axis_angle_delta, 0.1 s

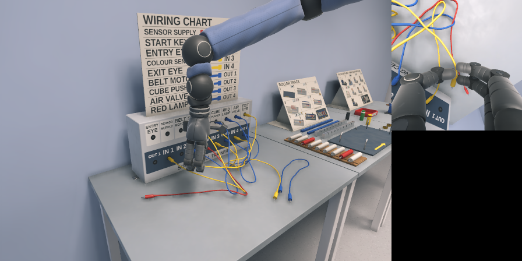R 700 -200 111, 2 2 -100, -38 93 1, 0, tips 0 -13 158, 15 7 160, -15 10 161. Base. Camera 294 329 493, 58 -74 -36, -79 -61 -1

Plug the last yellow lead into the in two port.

position: 4.0 -0.2 -0.1; rotation: -0.02 -0.09 -1.00 14.6; thumb: 0.0 0.3 -0.1; index: 0.0 -0.2 -0.1; middle: 0.0 -0.4 -0.2
base: 0.0 0.0 0.0
